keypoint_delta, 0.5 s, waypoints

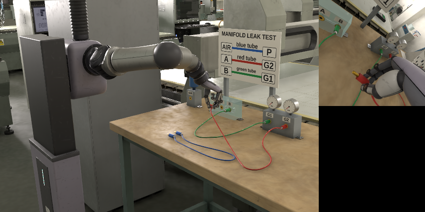R 198 451 1494, -6 100 1, 100 6 2, 7, tips 12 27 105, 20 47 106, 4 46 105, -8 36 47. Base. Camera 569, -1 29 96, 100 4 0

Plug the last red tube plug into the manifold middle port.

R476524586510499532486500505t503521492i498489495m500492495r500500500 B500500500
